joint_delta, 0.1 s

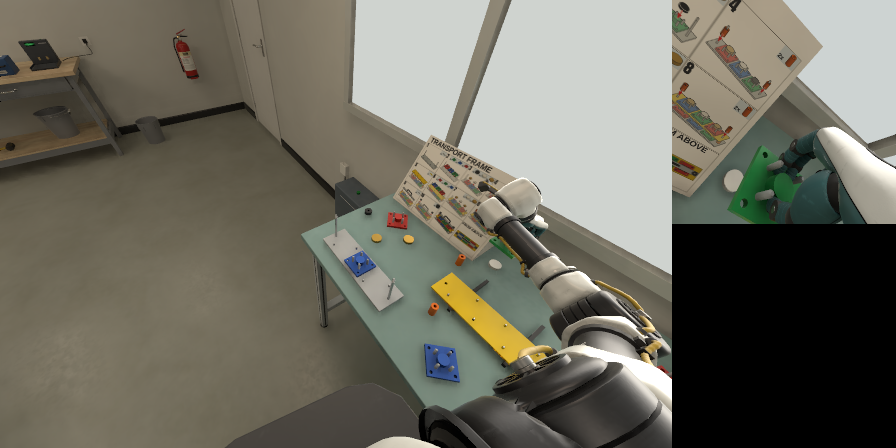R joints 6 58 74 20 -83 74, 335 -713 983, -12 -1 -99, 7 -100 0, 23, tips 15 28 124, 23 66 125, 7 66 125, -10 41 56, -22 41 51. Torso joints 453. Base. Head -22 45. Camera 65 -38 1558, 66 -26 -71, -37 -93 0

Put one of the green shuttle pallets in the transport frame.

R612396480379446449485t501519494i499492498m499490496r500502499l500500500 B500500500
